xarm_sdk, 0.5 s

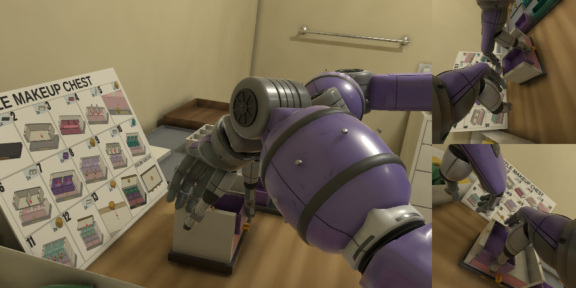R 577 85 112, 26 0 -96, 96 4 26, 96, tips 15 -12 123, 21 104 125, 3 106 126, -13 107 122. L 590 199 134, 38 18 -91, -42 91 0, 36, tips 15 -21 124, 21 -73 125, 4 -72 125, -13 -72 121. Base. Camera 419 728 426, 24 -92 -32, -95 -28 9
right.set_servo_cartesian([576.8, 85.2, 111.7, 164.7, 0.4, 92.2])
right.set_gripper_position(850)
right.move_thumb(15.0, -12.0, 123.0)
right.move_index(20.7, 104.1, 124.8)
right.move_middle(3.5, 106.2, 125.6)
right.move_ring(-12.9, 106.9, 121.7)
left.set_servo_cartesian([589.9, 198.6, 134.2, 179.7, 25.0, -155.5])
left.set_gripper_position(318)
left.move_thumb(14.9, -21.5, 124.1)
left.move_index(21.0, -72.7, 125.0)
left.move_middle(3.9, -72.0, 125.0)
left.move_ring(-13.0, -72.4, 121.3)
base.move(0.0, 0.0, 0.0)

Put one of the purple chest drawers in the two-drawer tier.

right.set_servo_cartesian([588.1, 84.9, 111.9, 164.6, 0.3, 92.2])
right.move_thumb(15.0, -12.0, 123.4)
right.move_index(20.7, 105.8, 124.8)
right.move_middle(3.5, 106.4, 125.6)
right.move_ring(-12.8, 106.5, 121.7)
left.set_servo_cartesian([590.0, 198.7, 134.1, 179.7, 25.0, -155.5])
left.set_gripper_position(321)
left.move_thumb(15.0, -20.9, 124.0)
left.move_index(21.0, -72.5, 125.0)
left.move_middle(4.4, -72.4, 124.9)
left.move_ring(-13.0, -72.1, 121.3)
base.move(0.2, 0.0, 0.0)
